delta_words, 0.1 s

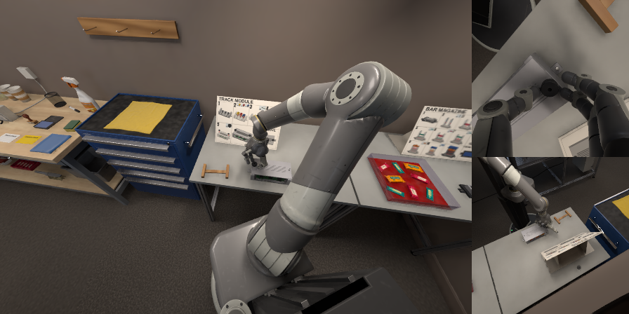R 111 705 535, 0 100 0, -58 0 82, 34, tips 0 -30 176, 30 27 178, 0 27 178, -30 124 157. Base. Camera 788, 0 78 63, 100 0 0

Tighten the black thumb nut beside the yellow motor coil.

R left 4 away 3 ccw 26 close 1t500500500i500500500m500500500r500500501 B500500500
